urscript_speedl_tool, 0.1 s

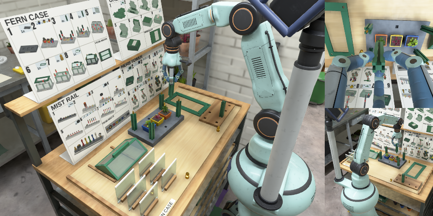R 47 544 1023, 1 100 0, -91 1 -42, 18, tips 0 -18 146, 15 9 147, -13 8 146. Base. Camera 810, 0 57 82, 100 0 0

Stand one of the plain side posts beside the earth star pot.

speedl(in_tool([-0.079, 0.207, 0.064, 0.01, 0.01, 0.10]), a=5)
rq_move(249)
set_thumb([0.000, 0.000, 0.000])
set_index([0.000, 0.000, 0.000])
set_middle([0.000, 0.000, 0.000])
set_base([0.000, 0.000, 0.00])
